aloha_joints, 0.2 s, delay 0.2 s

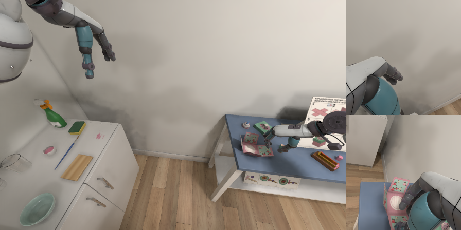R joints 27 63 -4 103 85 -73 -39, 587 -476 106, -6 -6 -100, 62 78 -9, 28, tips 21 34 153, 30 82 155, 6 82 155. L joints 86 54 -26 125 67 -113 47, 601 291 494, 0 0 -100, -100 0 0, 119, tips 21 14 152, 30 -130 154, 6 -130 154. Torso joints 495. Base. Camera 189 8 666, 72 6 -69, 9 -100 0
[1.498, 0.942, -0.451, 2.176, 1.163, -1.968, 0.814, 1.00, 0.021, 0.014, 0.152, 0.030, -0.130, 0.154, 0.006, -0.130, 0.154, 0.463, 1.105, -0.064, 1.801, 1.480, -1.275, -0.680, 0.23, 0.021, 0.034, 0.153, 0.030, 0.082, 0.155, 0.006, 0.082, 0.155, 0.495, 0.000, 0.000, 0.000]

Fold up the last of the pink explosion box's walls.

[1.496, 0.942, -0.450, 2.173, 1.163, -1.965, 0.811, 1.00, 0.021, 0.014, 0.152, 0.030, -0.130, 0.154, 0.006, -0.130, 0.154, 0.619, 0.909, -0.016, 1.311, 1.938, -1.571, -1.435, 0.23, 0.021, 0.034, 0.153, 0.030, 0.082, 0.155, 0.006, 0.082, 0.155, 0.495, 0.000, 0.000, 0.000]
